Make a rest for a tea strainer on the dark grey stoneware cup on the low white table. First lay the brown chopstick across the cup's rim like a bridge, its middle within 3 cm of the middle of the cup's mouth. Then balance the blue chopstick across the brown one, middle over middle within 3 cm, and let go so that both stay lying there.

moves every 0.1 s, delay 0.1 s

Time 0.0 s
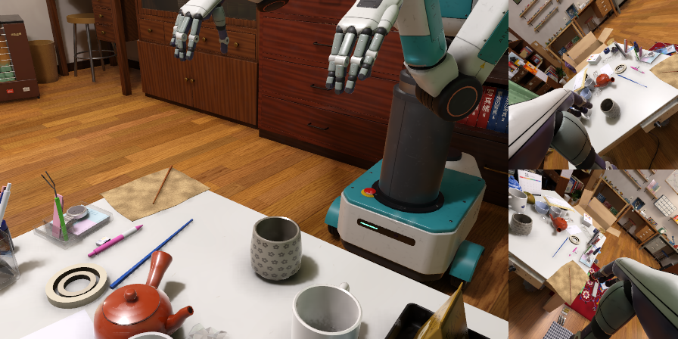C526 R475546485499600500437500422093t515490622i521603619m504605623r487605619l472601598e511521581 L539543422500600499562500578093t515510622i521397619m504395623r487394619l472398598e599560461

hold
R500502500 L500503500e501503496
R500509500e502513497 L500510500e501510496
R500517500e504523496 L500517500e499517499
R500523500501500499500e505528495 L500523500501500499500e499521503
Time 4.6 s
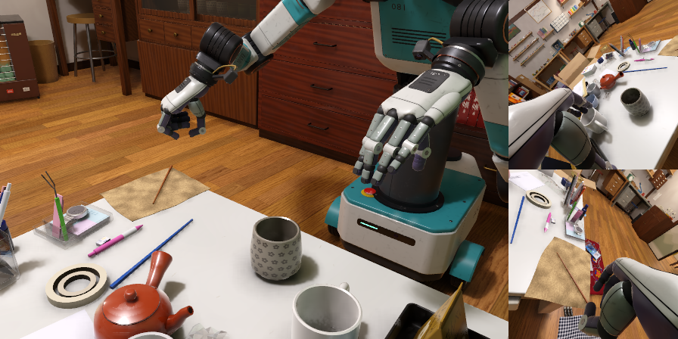C526 R461592466503600502405503469006t517529604i518564604m506536587r491532578l481532571e498562553 L548562378488599490586515549093t515510622i521397619m504395623r487394619l472398598e623582411

R492508488500511501500t501504498i501495498m500499498r500499498l501500498 L518493479498506504500
R492507488499511501500t500501500i500499500m500501500r500500499l501500500 L519493480499505503500
R492507488499510501500t500502500i500498500m500501500l501500500 L520493482499504503500
R493507489499509501500i499502501m500501501r500500501 L519493484499504504500
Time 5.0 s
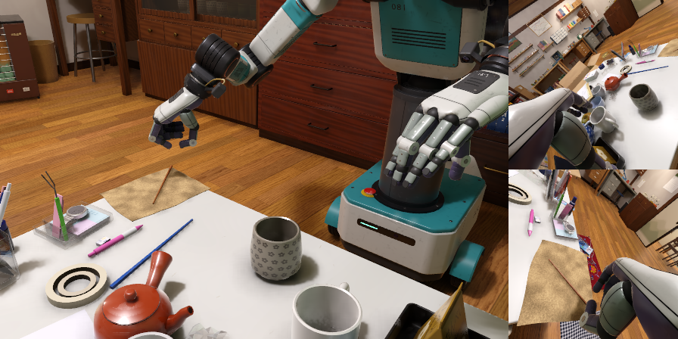C526 R457596461502600502401502484002t518532603i519562604m506536586r491531577l481532570e498567546 L556559370483598489588520542093t515510622i521397619m504395623r487394619l472398598e629581409

R494507490500509501500 L519495486499504504500
R494506491500508501500t500500501 L517496488499504503500e510499501
R495505492500507501500 L515496490499503503500
R495505493499506501500 L514496491500503503500
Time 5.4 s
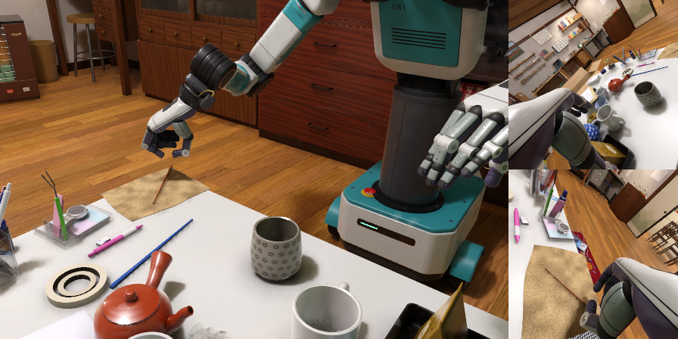C526 R454599456501600501400501498003t518532604i518563604m506537587r491531579l482532570e498572535 L564557363476596489590527536093t515510622i521397619m504395623r487394619l472398598e636580408

R496504493499505501500 L513497493500502502500
R496503495500504501500 L511497495499502502500
R498501497500503501500 L507498497
hold
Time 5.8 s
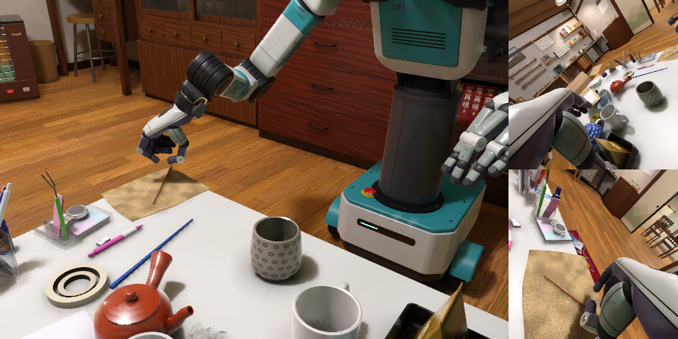C526 R452600454500600501400500504003t518532604i518563604m506537587r491531579l482532570e499574532 L568556361472595489590530532093t515510622i521397619m504395623r487394619l472398598e639580409

hold
R499502501
R499504501
R499506501
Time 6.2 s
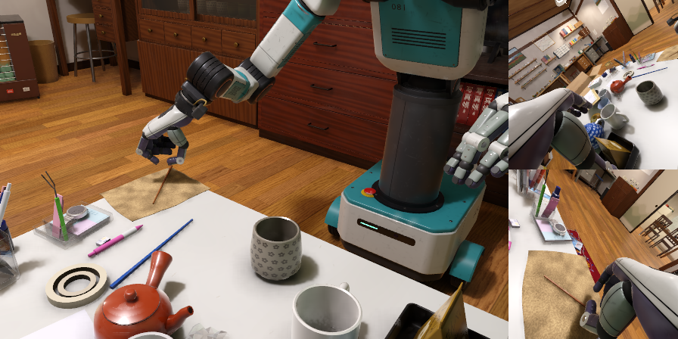C526 R452601454499600500400499504003t518532604i518563604m506537587r491531579l482532570e499574531 L569556361472595489590530533093t515510622i521397619m504395623r487394619l472398598e639580409

R500507500
R500508500
R499509501
R499511501
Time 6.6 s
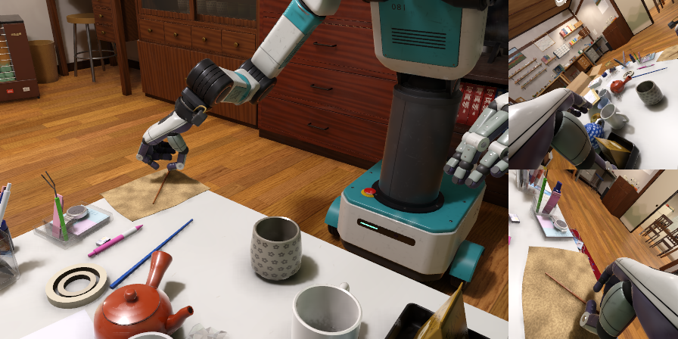C526 R452605454499600501400499504003t518532604i518563604m506537587r491531579l482532570e500575532 L569556361472595489590530533093t515510622i521397619m504395623r487394619l472398598e639580409

R499511501
R499509501e500499503
R499508501
R500506501
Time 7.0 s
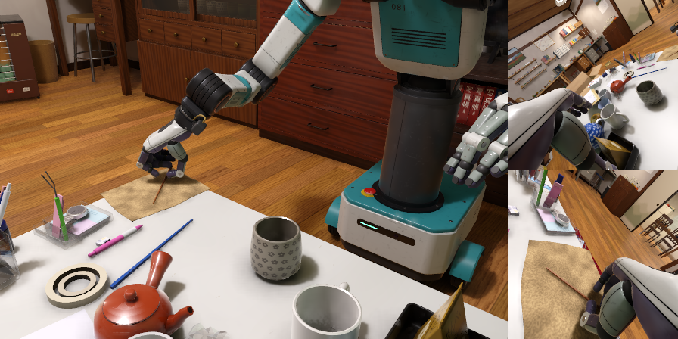C526 R451609454499600500400499504003t518532604i518563604m506537587r491531579l482532570e501575533 L569556361472595489590530533093t515510622i521397619m504395623r487394619l472398598e639580409

R500505500
R500502500
R500500500
hold
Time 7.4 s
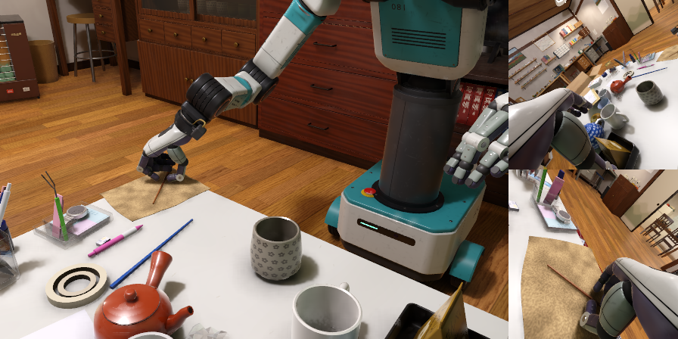C526 R451611455499600500400499504003t518532604i518563604m506537587r491531579l482532570e501575533 L569556361472595489590530533093t515510622i521397619m504395623r487394619l472398598e639580409

hold
R500500500
R500501501
R501502501
R501502501
R501502500
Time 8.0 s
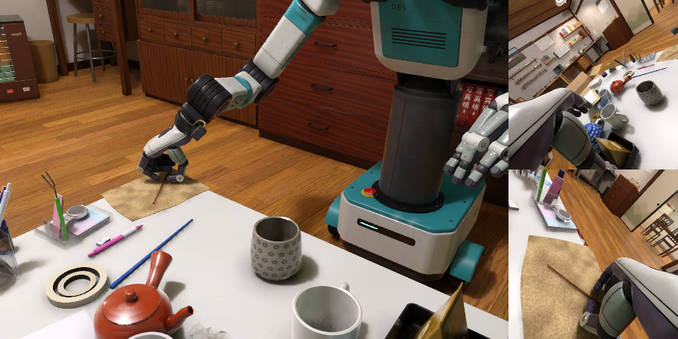C526 R451612455499600500400499504003t518532604i518563604m506537587r491531579l482532570e502575534 L569556361472595489590530533093t515510622i521397619m504395623r487394619l472398598e639580409

R500502500
R500501501
hold
hold
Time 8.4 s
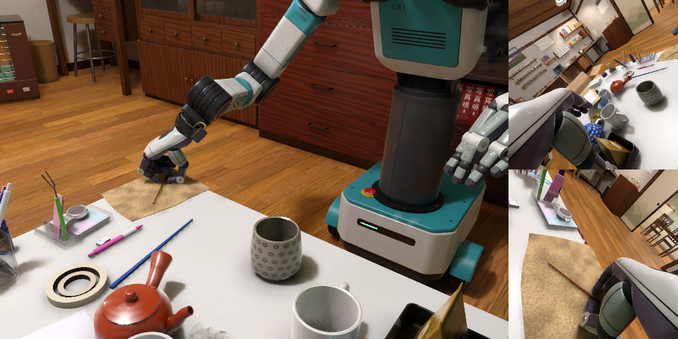C526 R451613455499600501400499504003t518532604i518563604m506537587r491531579l482532570e502575534 L569556361472595489590530533093t515510622i521397619m504395623r487394619l472398598e639580409

hold
R500501500
R500502500
hold
R500501500500500499500
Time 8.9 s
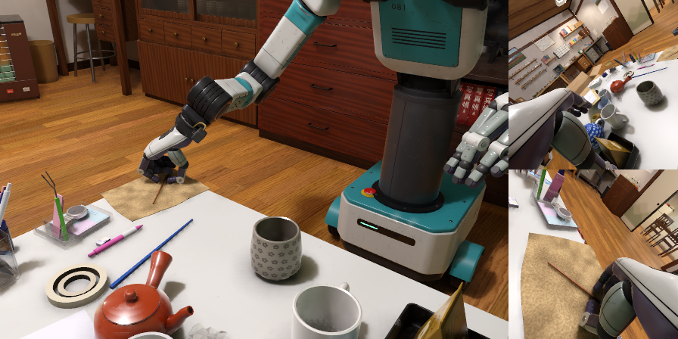C526 R451613455499600500400499504003t518532604i518563604m506537587r491531579l482532570e502575534 L569556361472595489590530533093t515510622i521397619m504395623r487394619l472398598e639580409

Ri500501501
hold
R501501500t500502500i500499501
Rt500505500i500496500
hold
Rt500504500i501495499
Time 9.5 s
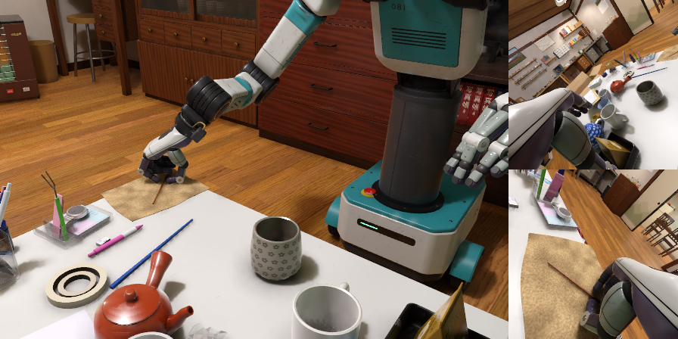C526 R451613455500600500400500505000t517534604i518562604m506537587r491531579l482532570e502575534 L569556361472595489590530533093t515510622i521397619m504395623r487394619l472398598e639580409

Ri501495499
hold
Rt500502500i500496499
Rt500502500i500496499
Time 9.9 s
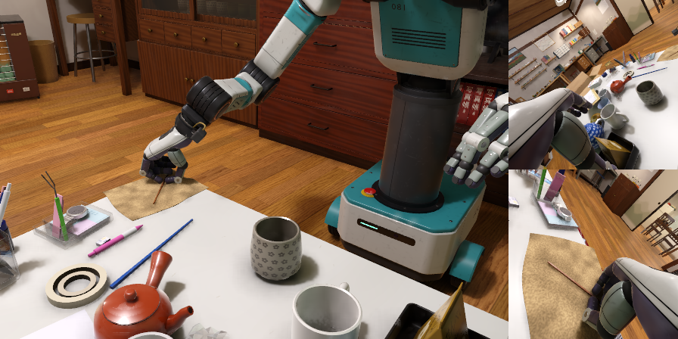C526 R452613455500600500400500504000t517538604i519556603m506537587r491531579l482532570e502575534 L569556361472595489590530533093t515510622i521397619m504395623r487394619l472398598e639580409

Rt500499500i500498499r500500499
Rt501502498i501496497m500498497r500499497l501500498
Rt501503498i501496497m500498496r500499496l502499496
Rm500498496r500499496
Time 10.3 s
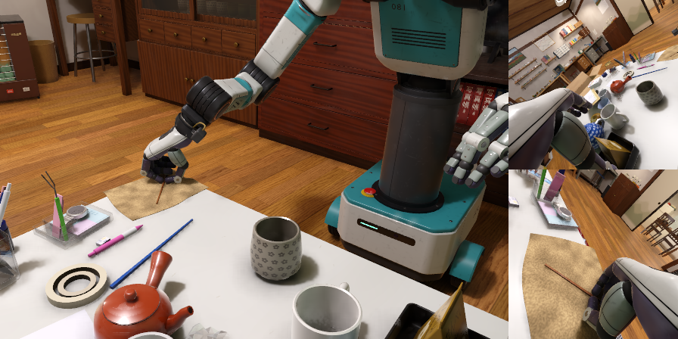C526 R451613455500600500400500504000t518538603i520554603m506536586r491531578l482532570e502575534 L569556361472595489590530533093t515510622i521397619m504395623r487394619l472398598e639580409

Rm500498496r500499496l502499496
Rt500503499i500497499m500498496r500499496l501499496
Rm500499496r500499496l501499496
Rt500503499m500499496r500499496l501500497
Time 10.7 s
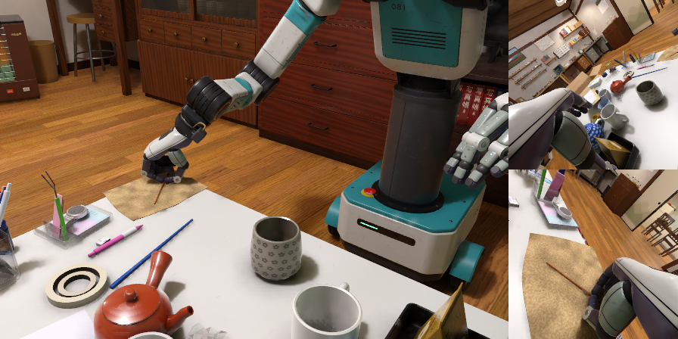C526 R452613455500600500400500504000t518539603i520553602m506534581r492530573l483530564e502575534 L569556361472595489590530533093t515510622i521397619m504395623r487394619l472398598e639580409

R500498500t500504499m500499496r500499496
R500494500m500499496r500499496l501501498
R500491500
R500490500m500500497r500500497l500501499
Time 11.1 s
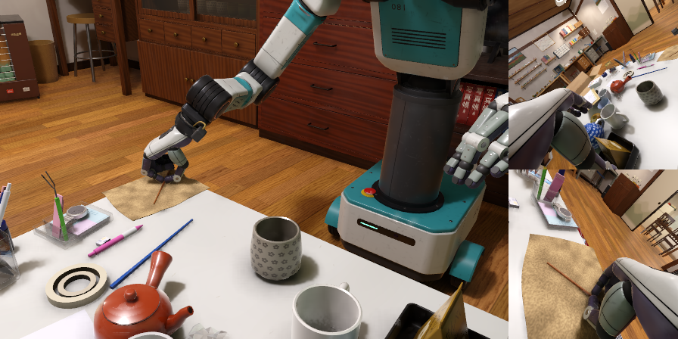C526 R452612455500600500400500504000t518540603i520553603m506532576r492529570l484530561e502575534 L569556361473596489590530533093t515510622i521397619m504395623r487394619l472398598e639580409

R500490500
R500490500
R500492500i501496497r500500497
hold
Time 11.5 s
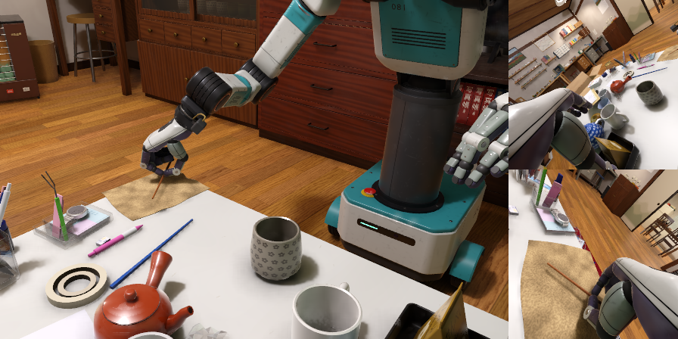C526 R452608455500600500400500504000t518540603i520553603m507532573r492529568l483531559e501575533 L569556361472595489590530533093t515510622i521397619m504395623r487394619l472398598e639580409

hold
hold
R501495498
R503490495
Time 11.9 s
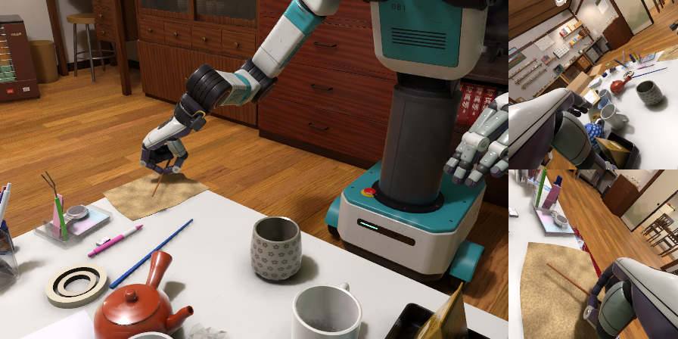C526 R452607455500600501400500504000t518540603i520553603m507532573r492529567l483531559e500575533 L569556361472595489590530533093t515510622i521397619m504395623r487394619l472398598e639580409

R505486493
R505484492
R507483491
R509483489
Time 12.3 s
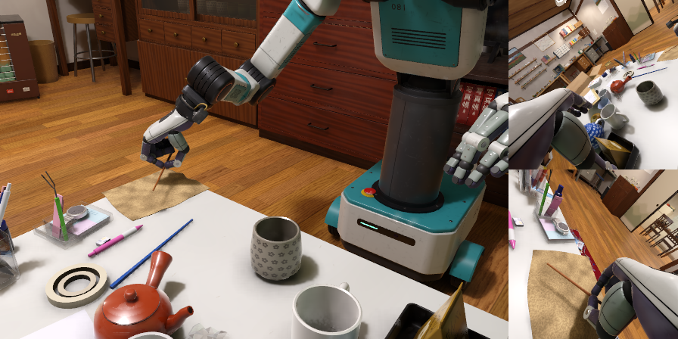C526 R453602452500600500400500505000t518540603i520553603m507532573r492529567l483531559e499575530 L569556361472595489590530533093t515510622i521397619m504395623r487394619l472398598e639580409

R510484487e494500485
R511486484
R514488482
R516489480
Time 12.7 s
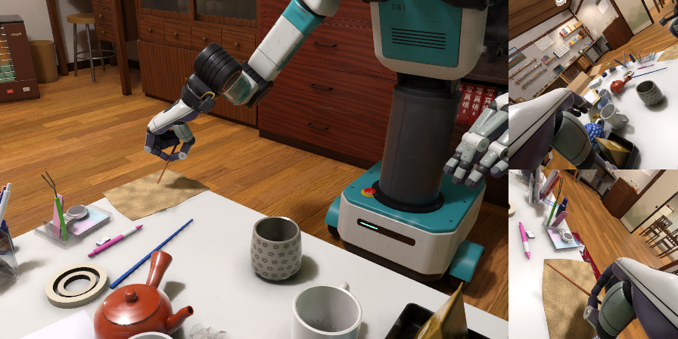C526 R458595446500600500400500504000t518540603i520553603m507532573r492529567l483531559e497575523 L569556361473595489590530533093t515510622i521397619m504395623r487394619l472398598e639580409

R518489477
R519488475e514510466
R518490478e542523456
R517492482e548523458
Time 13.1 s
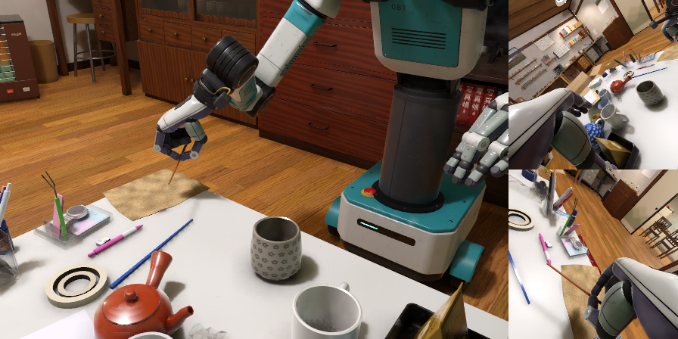C526 R466590436500600500400500504000t518540603i520553603m507532573r492529567l483531559e500578510 L569556361473595489590530533093t515510622i521397619m504395623r487394619l472398598e639580409

R517495484e538513466
R519494478e533507466
R524494472e532503464
R526495471e529500467
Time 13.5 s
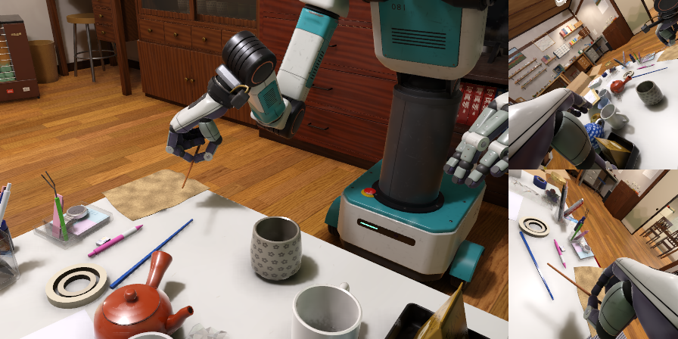C526 R474587427500600500400500504000t518540604i520553603m507532573r492529567l483531559e519585492 L569556361473595489590530533093t515510622i521397619m504395623r487394619l472398598e639580409

R526495472e526497471
R525497472e521496475
R524498472e516495478
R523500473
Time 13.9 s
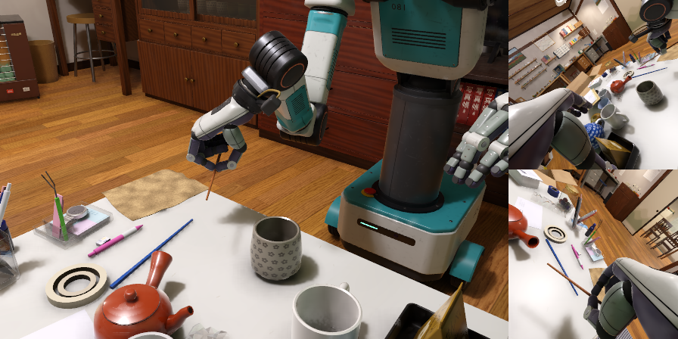C526 R485585414500600501400500504000t518540604i520553603m507532573r492529567l483531559e530584479 L569556361473595489590530533093t515510622i521397619m504395623r487394619l472398598e639580409

R522500474
R521501475
R521502476e507493486
R520503477e504493488
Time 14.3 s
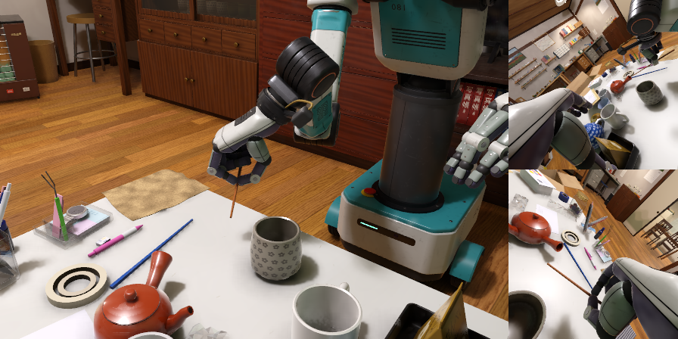C526 R495586402500600501400500505000t518540604i520553603m507532573r492529567l483531559e536581470 L569556361472595489590530533093t515510622i521397619m504395623r487394619l472398598e639580409

R518504479e503494488
R516504481e502495489
R514504482e501494490
R513504485e500494492
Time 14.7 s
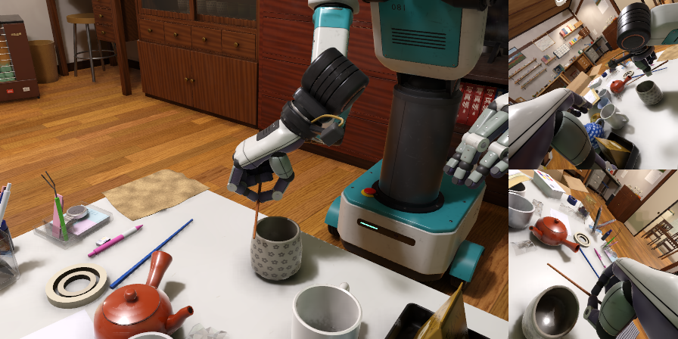C526 R503587393500600501400500504000t518540604i520553603m507532573r492529567l483531559e537578465 L569556361473596489590530533093t515510622i521397619m504395623r487394619l472398598e639580409

R512504486e500495493
R511504488e499496494
R509504490e498497495
R505502495 L500499500
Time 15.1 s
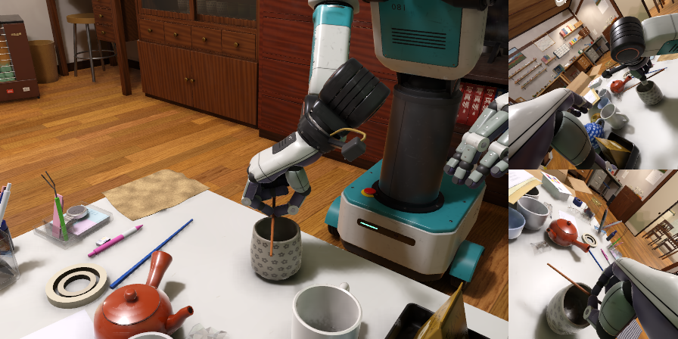C526 R509590386500600501400500505000t518540604i520553603m507532573r492529567l483531559e537576461 L569556361473596489590530533093t515510622i521397619m504395623r487394619l472398598e639580409

hold
R500499500
hold
hold
R500500501
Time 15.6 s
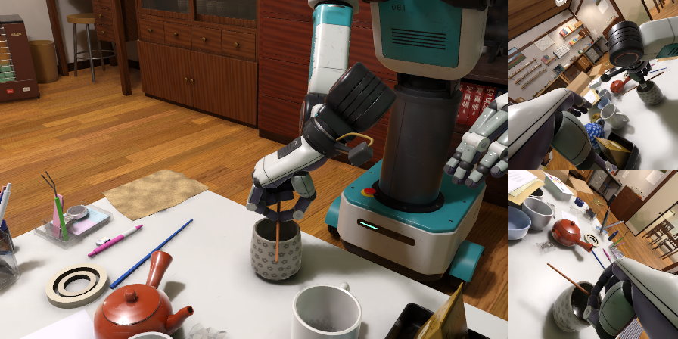C526 R510590385500600500400500504000t518540604i520553603m507532573r492529567l483531559e537575461 L569556361472595489590530533093t515510622i521397619m504395623r487394619l472398598e639580408

R500501501499500500500e496501502
R499502501e493501504
R500502501498500500500e493501504
R500502501e494502504
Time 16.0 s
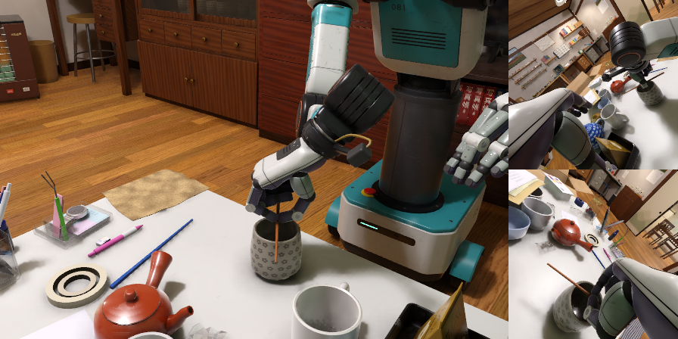C526 R510591385500600499400500504000t518540604i520553603m507532573r492529567l483531559e535576461 L569556361472595489590530533093t515510622i521397619m504395623r487394619l472398598e639580409

R499504501498500500500e494502504
R500504501498500500500e493502505
R500503501498500501500e493502505
R499503501498500500500e493502505
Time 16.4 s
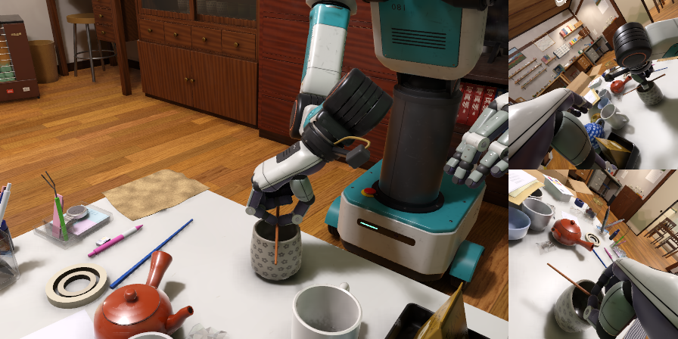C526 R510593385500600496400500504000t518540604i520553603m507532573r492529567l483531559e533576463 L569556361472595489590530533093t515510622i521397619m504395623r487394619l472398598e639580409

R500503501498500500500e493501504
R500502501e493500504
R500501501499500500500e493500503
R500501500e495500502
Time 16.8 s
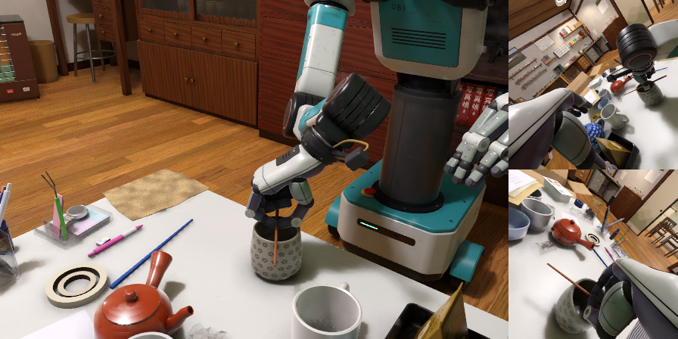C526 R509594385499600494400499504000t518540604i520553603m507532573r492529567l483531559e529577465 L569556361472595489590530533093t515510622i521397619m504395623r487394619l472398598e639580409

hold
hold
hold
Rt500504498i500497499r500501498e494499500
hold
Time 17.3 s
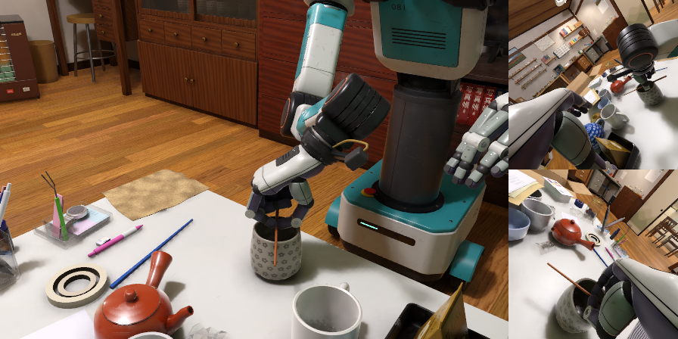C526 R509594385499600493400500504000t518540603i520553602m507532573r492529567l483531559e527577466 L569556361472595489590530533093t515510622i521397619m504395623r487394619l472398598e639580409

hold
hold
Rt500502499i500498499r500500499
Rt500500499i500500499r500499500l501500500
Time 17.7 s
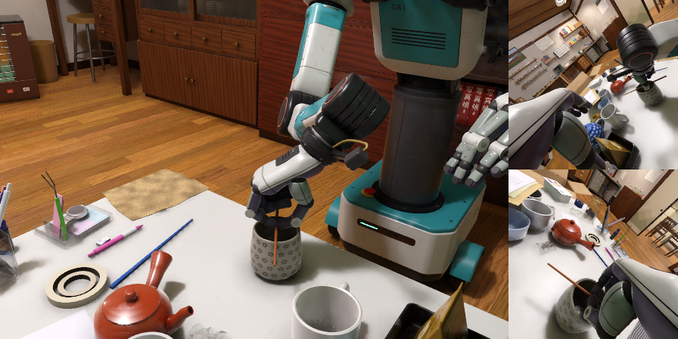C526 R509594385499600493400500504000t518540603i520553603m507532573r492529566l483531559e527576466 L569556361472595489590530533093t515510622i521397619m504395623r487394619l472398598e639580409

Rt500499500i500501500r500499500l501500500
Rt500499500r500500499l499500500
Rt500498501i500502501r500501500l499500500
Rt500498501
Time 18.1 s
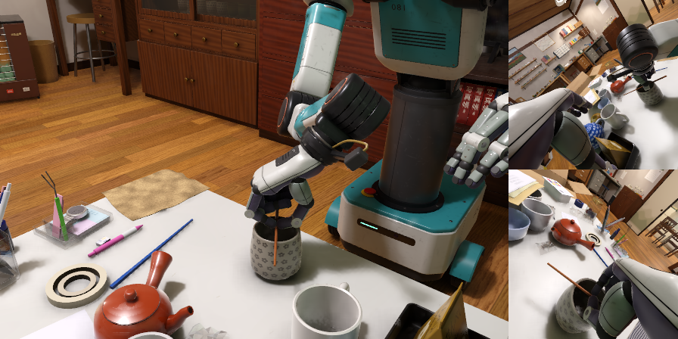C526 R509594385499600493400500504000t518539603i520554603m507532573r493529566l483531558e527576466 L569556361472595489590530533093t515510622i521397619m504395623r487394619l472398598e639580409

Rt500494500i499506502m500500501l501500501
Rt500491501i498512502m500501503r499500506l500500506
Rt500493501i498512502m500500507r499501507l500501505
Rt500498500i499505500m500503510r499501507l500501508
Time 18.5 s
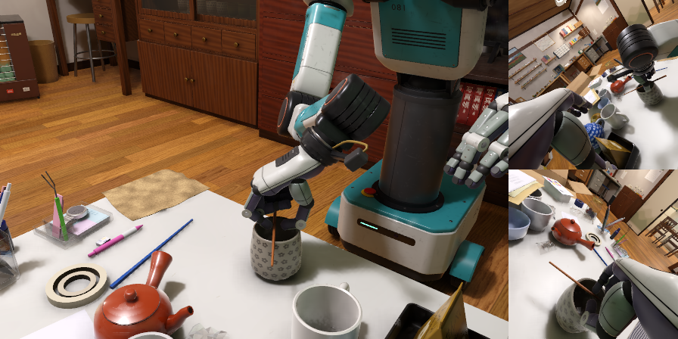C526 R509595385499600494400500504001t518531604i518563605m507533575r492529570l482531562e527576466 L569556361472595489590530533093t515510622i521397619m504395623r487394619l472398598e639580409

Rt500501500i500499500r500501506l500501504
Rm500503506r500501503l500500504
Rt500501500r500501502l500501504
Rm500501503
Rr500500501
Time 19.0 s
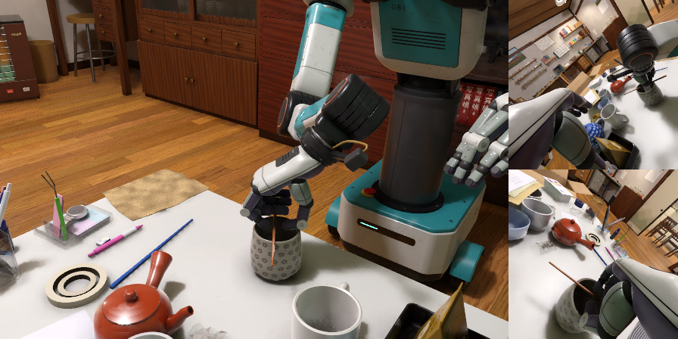C526 R509595385499600494400500504004t518531604i518564605m507536585r492531577l482532568e527576466 L569556361472595489590530533093t515510622i521397619m504395623r487394619l472398598e639580408

hold
Rl500500501
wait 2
R500497501
R500494501e504500499
R500490501498500500500e506501500
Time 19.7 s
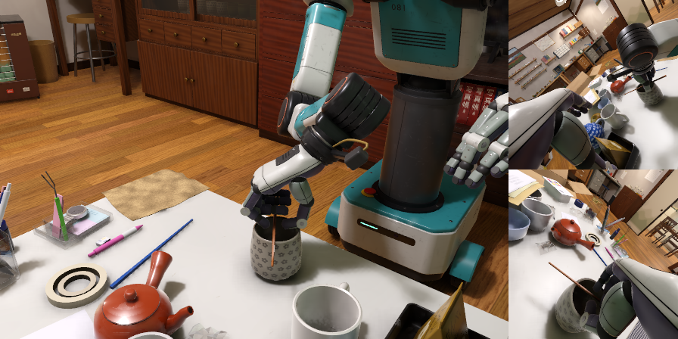C526 R509594385499600493400500504003t518532604i518564605m507536587r492531578l482532570e527576466 L569556361472595489590530533093t515510622i521397619m504395623r487394619l472398598e639580409

R501488501496500500500e505502501
R497489501497501501500e503501500
R492491502499502501500e503500499
R488492503500502500500e503500498
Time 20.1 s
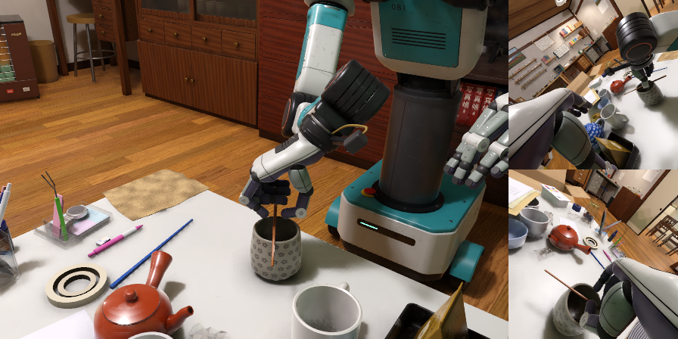C526 R508589386499599490400499505003t518532604i518564605m507536587r492531578l482532570e529577466 L569556361472596489590530533093t515510622i521397619m504395623r487394619l472398598e639580409

R485492504500503500500e503499498
R482493505500504500500e500499499
R480495506500505500500e496498499
R476499506501507500500e494498498
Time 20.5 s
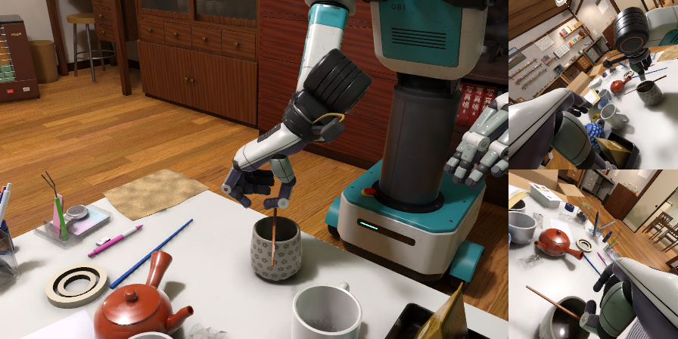C526 R501586388499599490401500511003t518532604i518564605m507536587r492531578l482532570e530577465 L569556361472595489590530532093t515510622i521397619m504395623r487394619l472398598e639580409

R473500506502508500500e493496496
R470503506503509499500
R468505507504510499500
R467507507504510499500
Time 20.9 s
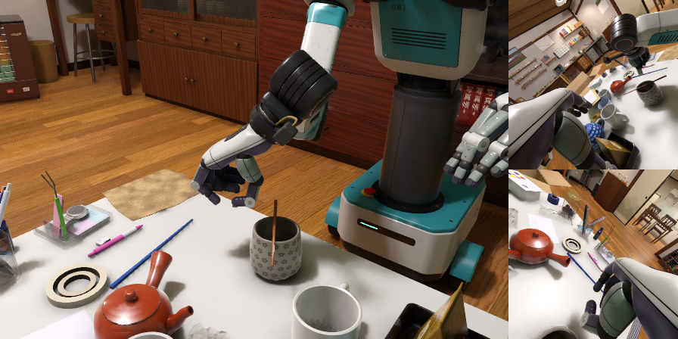C526 R488587390499600494403501523003t518532604i518564605m507536587r492531578l482532570e526575463 L569556361472595489590530533093t515510622i521397619m504395623r487394619l472398598e639580409

R467507507504510499500
R469508507503510500500e482491497
R472508506502508500500e477490500
R475509505502506500500e478491502
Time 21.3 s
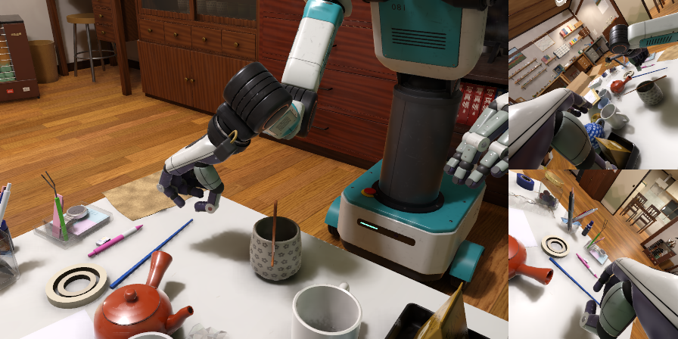C526 R472592394500600500408500539003t518532604i518564605m507536587r492531578l482532570e517570461 L569556361472595489590530533093t515510622i521397619m504395623r487394619l472398598e639580409

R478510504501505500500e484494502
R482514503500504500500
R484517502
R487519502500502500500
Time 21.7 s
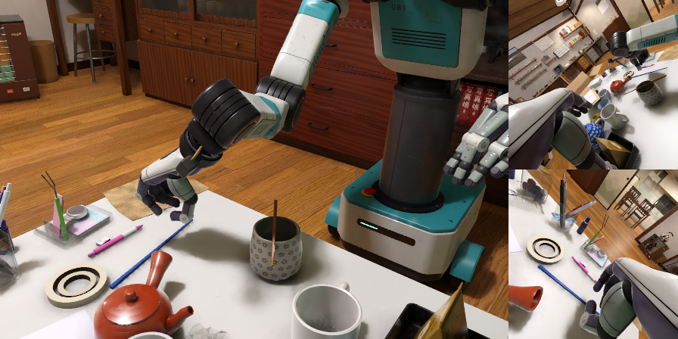C526 R465597395500600501410500544003t518532604i518564605m507536587r492531578l482532570e513568461 L569556361472595489590530533093t515510622i521397619m504395623r487394619l472398598e639580409

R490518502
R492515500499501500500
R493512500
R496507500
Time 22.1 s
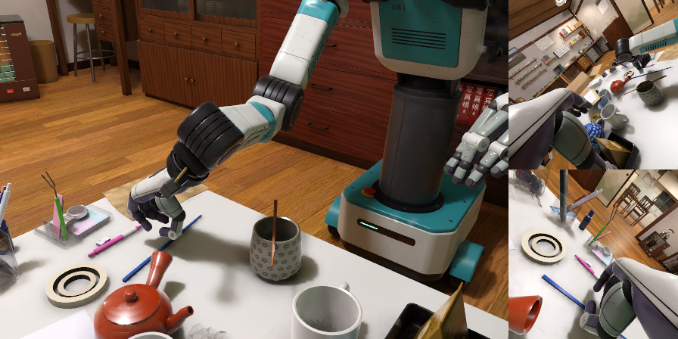C526 R460605395500600501411500546003t518532604i518564605m507536587r492531578l482532570e512568462 L568556361472595489590530533093t515510622i521397619m504395623r487394619l472398598e639580409

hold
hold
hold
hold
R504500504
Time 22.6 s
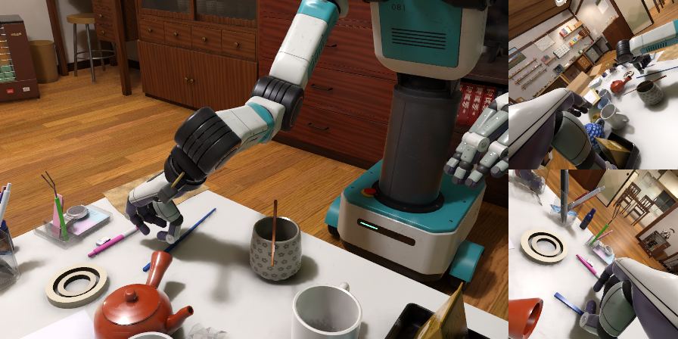C526 R459606395500600500411500546003t518532604i518564605m507536587r492531578l482532570e512568462 L569556361472595489590530533093t515510622i521397619m504395623r487394619l472398598e639580409

R508500507
R511501509
R512501510500500501500
R513502511
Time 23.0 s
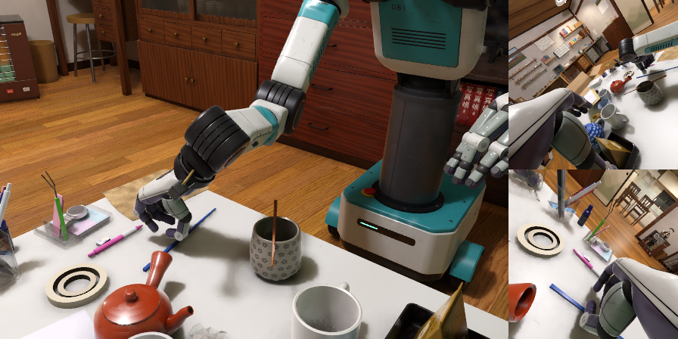C526 R463607399500600500411500546003t518532604i518564605m507536587r492531578l482532570e514572466 L568556361473596489590530533093t515510622i521397619m504395623r487394619l472398598e639580409

R512503511
R510505509
R508506507
R506506505
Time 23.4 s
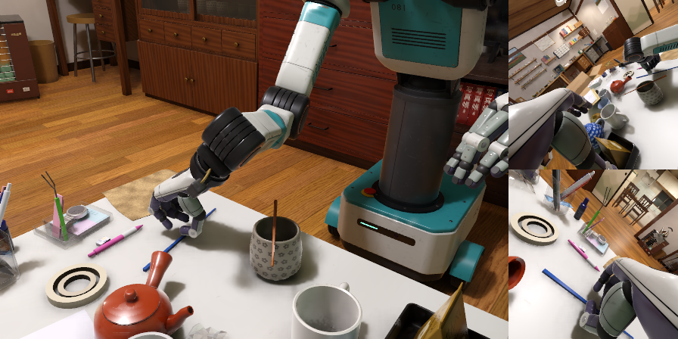C526 R468609403499600500411499546003t518532604i518564605m507536587r492531578l482532570e516575470 L569556361472596489590530533093t515510622i521397619m504395623r487394619l472398598e639580409

R504507503
R502506502
R501504501
R500503500
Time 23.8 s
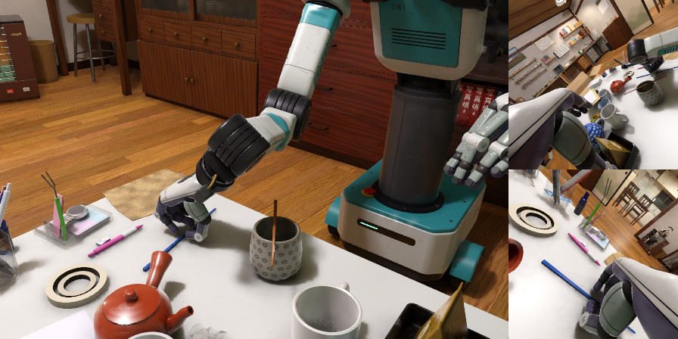C526 R469611404499600500411499546003t518532604i518564605m507536587r492531578l482532570e518577471 L569556361472595489590530533093t515510622i521397619m504395623r487394619l472398598e639580409

R501503500
R501502500
R500502499
hold
